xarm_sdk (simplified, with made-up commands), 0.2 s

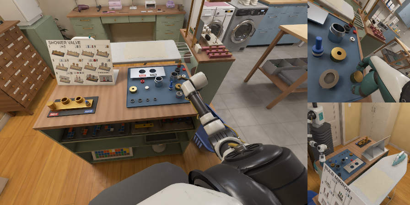R 486 -516 31, 0 0 -100, 66 -76 0, 52, tips 15 13 124, 24 80 125, 6 81 126, -10 40 67, -21 39 60. Base. Head -25 50. Camera 65 -38 643, 57 -27 -77, -42 -91 0
arm.set_servo_cartesian([485.8, -515.7, 31.4, -179.8, 0.0, 40.9])
arm.set_gripper_position(460)
arm.move_thumb(15.2, 13.3, 124.0)
arm.move_index(23.7, 80.0, 125.1)
arm.move_middle(6.0, 80.5, 125.5)
arm.move_ring(-9.9, 40.1, 66.6)
arm.move_little(-20.9, 38.9, 59.9)
base.move(0.0, 0.0, 0.0)
head.move(-25.0, 50.0)

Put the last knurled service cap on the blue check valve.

arm.set_servo_cartesian([485.9, -515.7, 31.5, -179.9, -0.1, 40.9])
arm.set_gripper_position(371)
arm.move_thumb(15.2, 18.3, 124.0)
arm.move_index(23.7, 75.1, 125.1)
arm.move_middle(6.0, 75.6, 125.5)
arm.move_ring(-10.0, 39.4, 66.1)
arm.move_little(-20.6, 38.9, 59.9)
head.move(-24.9, 50.0)
